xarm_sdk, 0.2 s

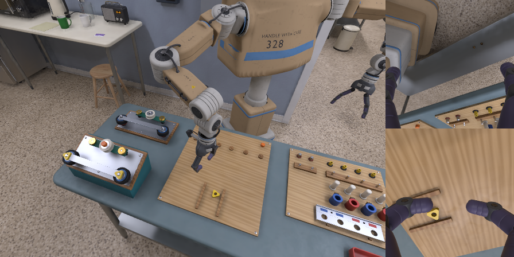R 332 -464 980, -1 1 -100, -44 90 1, 38, tips 0 -28 130, 0 27 130. L 292 341 982, 8 -24 -97, 94 34 0, 126, tips 0 75 146, 0 -74 147. Base. Camera 753 -684 1653, -65 26 -71, 37 93 0
right.set_servo_cartesian([332.1, -464.3, 980.1, 179.4, -0.4, -153.7])
right.set_gripper_position(257)
right.move_thumb(0.0, -27.8, 130.3)
right.move_index(0.0, 26.9, 130.3)
left.set_servo_cartesian([292.2, 340.6, 982.3, -179.9, 14.8, 109.8])
left.set_gripper_position(850)
left.move_thumb(0.0, 74.6, 146.0)
left.move_index(0.0, -74.0, 146.6)
base.move(0.0, 0.0, 0.0)

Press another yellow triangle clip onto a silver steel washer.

right.set_servo_cartesian([372.3, -459.5, 960.7, 179.7, -0.1, -154.6])
right.set_gripper_position(261)
right.move_thumb(0.0, -28.6, 129.6)
right.move_index(0.0, 26.5, 130.3)
left.set_servo_cartesian([292.5, 340.5, 982.4, -179.9, 14.8, 109.7])
base.move(0.1, 0.0, 0.0)
